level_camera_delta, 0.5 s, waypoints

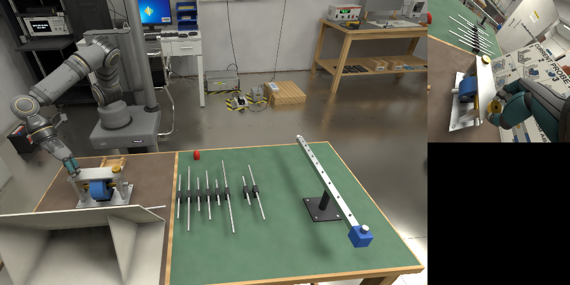R -449 503 543, -1 100 0, 77 0 -64, 20, tips 11 23 104, 19 55 105, 4 56 104. Base. Camera 637, -1 60 80, 100 2 0

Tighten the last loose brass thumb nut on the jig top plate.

R501499499500625499485t506518494i498487496m500496499 B500500500
